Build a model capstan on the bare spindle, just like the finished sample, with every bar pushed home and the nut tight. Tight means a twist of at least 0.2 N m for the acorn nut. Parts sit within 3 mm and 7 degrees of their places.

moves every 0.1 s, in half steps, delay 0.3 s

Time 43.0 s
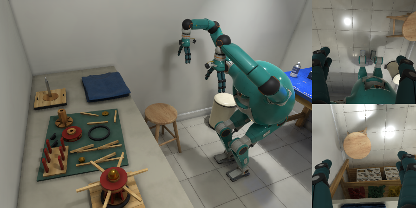C535 R555652626500600500535500406126t500425646i512574647m488574647e612608672 L586643515500600500464500593126t500575645i512426647m488426647e635620471

hold
R500496500 L500496500
R500490500e507484496 L500490500e503490501
R503480501e511470494 L503480501e505480502
R503470501e512462492 L503470501e505470502
R500464500e511454490 L502464499e506464504
R500458500e511448490 L500458500e506458506
R500450500e513446487 L500450500e505454509
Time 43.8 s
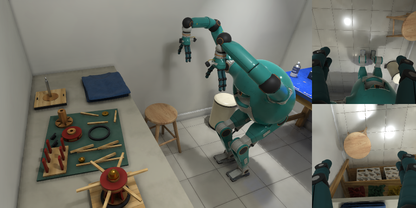C535 R556649627500600500535500406126t500425646i512574647m488574647e613605671 L586639515500600500464500593126t500575645i512426647m488426647e636617472

R500446500e512448485 L500446500499500503500e506452511
R500452500e511452490 L500452500e505456509
R500460500e508454493 L500458500500500500500e504458507
R500460500499500503500e509454495 L500460500e506458506
R500458500e507456496 L500458500e506458506
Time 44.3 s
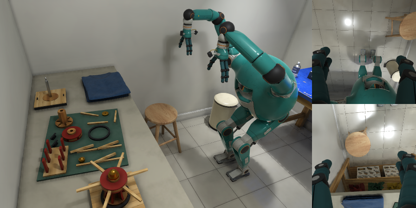C535 R556635627500600500535500406126t500425646i512574647m488574647e617591668 L586626515499600500464500593126t500575645i512426647m488426647e637605474

R502456499e502460495 L500456500e504458507
R500458500e501460496 L500458500e504460507
R500460500e501462497 L500462500e506462504
R500462500e502462499 L501460502e506460504
R500458500e502460499 L503456501e506458506
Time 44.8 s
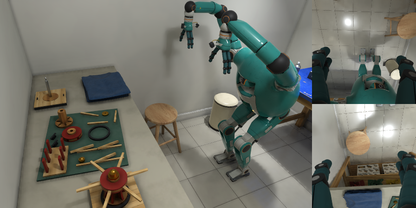C535 R556623627499600500535500406126t500425646i512574647m488574647e619579666 L586614515499600500464500593126t500575645i512426647m488426647e639593476

R500458500e502458499 L502458499499500503500e508458504
R502458499e504458499 L500458500e506458504
R503456501e504458501 L501454502e507456508
R503454501e504456501 L503454501e507456508
R501456502e504456501 L502456499e509456508
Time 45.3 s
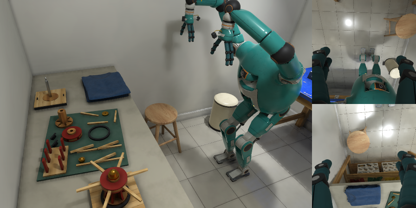C535 R556612627499600500535500406126t500425646i512574647m488574647e619568666 L587603515498600500464500593126t500575645i512426647m488426647e640582477

R500458500501500502500e504456501 L502458499e510456509
R500458500e504458501 L500458500e510456511
R502454499e503460501 L500456500e513454514
R502456499498500501500e501464504 L501458502e514454516
R500462500e498470505 L502460499e515458518
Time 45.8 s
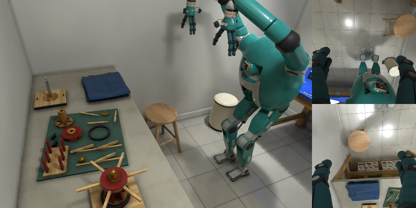C535 R556600627498600500535501406126t500425646i512574647m488574647e620556665 L587590515498600500464500593126t500575645i512426647m488426647e643570480

R498466501500500500500e493478504 L500466500e516460522
R496472501e492486501 L497474499e518462528
R496484499499500498500e491496499 L495484498e514472529
R495498498e485510499 L493496498501500497500e506488523
R493508498501500497500e483518499 L492508496
